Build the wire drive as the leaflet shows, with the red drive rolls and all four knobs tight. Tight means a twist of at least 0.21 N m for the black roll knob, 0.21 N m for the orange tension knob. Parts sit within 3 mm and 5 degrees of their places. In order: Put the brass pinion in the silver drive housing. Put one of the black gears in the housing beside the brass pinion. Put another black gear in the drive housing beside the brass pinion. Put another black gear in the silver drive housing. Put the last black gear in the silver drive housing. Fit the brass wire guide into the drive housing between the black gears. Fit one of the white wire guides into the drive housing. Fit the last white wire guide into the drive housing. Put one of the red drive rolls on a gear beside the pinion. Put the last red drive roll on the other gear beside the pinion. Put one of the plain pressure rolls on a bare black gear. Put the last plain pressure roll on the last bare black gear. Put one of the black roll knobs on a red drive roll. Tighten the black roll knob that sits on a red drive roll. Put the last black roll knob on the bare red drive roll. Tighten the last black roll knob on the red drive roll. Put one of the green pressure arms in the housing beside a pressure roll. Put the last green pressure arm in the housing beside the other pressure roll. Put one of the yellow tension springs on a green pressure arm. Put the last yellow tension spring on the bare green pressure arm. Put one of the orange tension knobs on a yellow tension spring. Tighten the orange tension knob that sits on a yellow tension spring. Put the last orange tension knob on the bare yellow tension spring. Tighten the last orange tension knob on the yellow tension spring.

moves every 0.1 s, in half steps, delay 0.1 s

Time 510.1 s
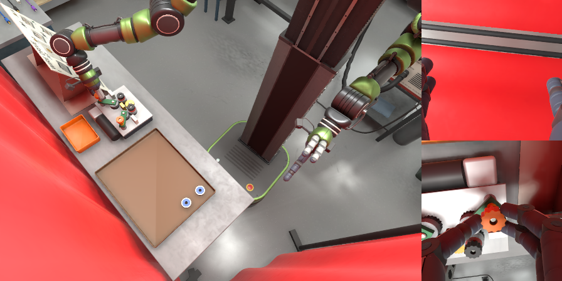C565 R408723401497600506446493584018t500482644i512518646m488516647e484646423 L573661306434493426495600495126t500575645i512426647m488426647e675631405

hold
hold
Rt500511495i500487495m500487495
R501496498
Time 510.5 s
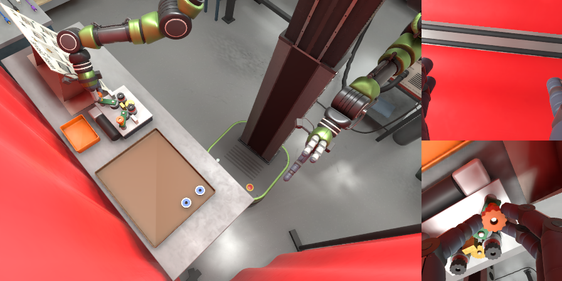C565 R407723400498600506468494594018t500483644i512519646m488516647e487648424 L573661306434493426495600495126t500575645i512426647m488426647e675631405

Rt500509497i500490497m500490497
R501496498502496501500t500503499i500497499m500497499
R501496498502492501500t500499500i500501500m500501500
R501496498502490501500t500498500i500502500m500502500
R502498501499484502500t500497500i500503500m500503500
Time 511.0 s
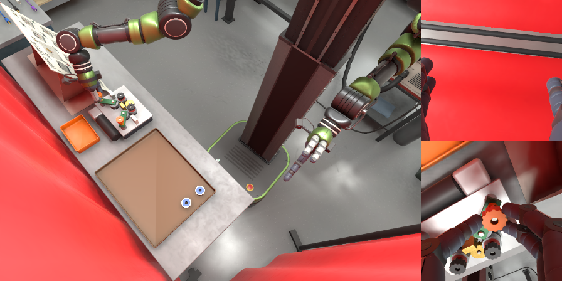C565 R408723400498600507465493593021t500482644i512521647m488519647e486647424 L573661306434493426495600495126t500575645i512426647m488426647e675631405

R502498501499462502500t500496500i500503500m500503500
R501498503499434502500t500497500
R501498503502406501500
R503498503502388501500i500500499
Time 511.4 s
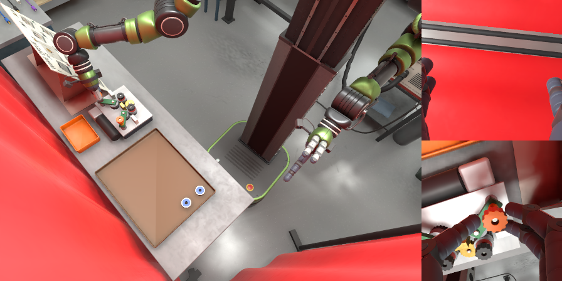C565 R407723400495600505437493577028t500478644i512524647m488522647e482644423 L573661306434493426495600495126t500575645i512426647m488426647e675631405

R504498501500378500500m500501499
R504498501500376500500t500499501m500502500
R504496501501376498500t500498501m500502500
R506496502501376498500i500500501
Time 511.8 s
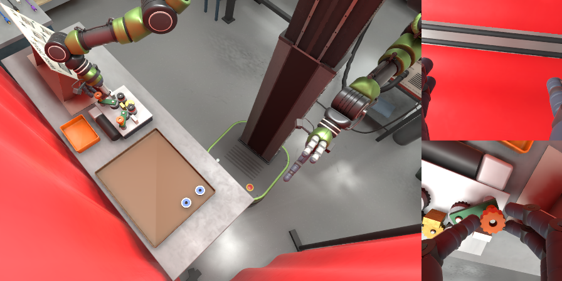C565 R407723401492600501401492515029t500477645i512523646m488523647e474637418 L573661306434493426495600495126t500575645i512426647m488426647e675631405

R504496501501374498500
R504498501500374500500t500499500
R503496503502374501500
R503496503502378501500
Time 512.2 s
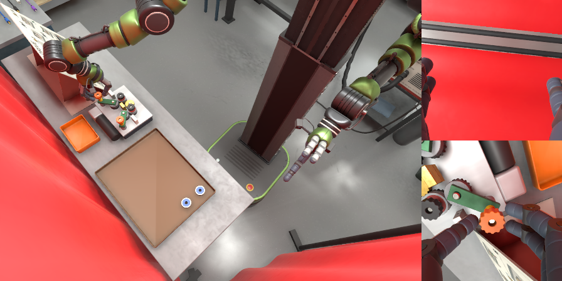C565 R407723401494600495418493444031t500476645i512524647m488523647e475636414 L573661306434493426495600495126t500575645i512426647m488426647e675631405

R503498503502390501500
R502498501502408501500
R502498501502440501500
hold
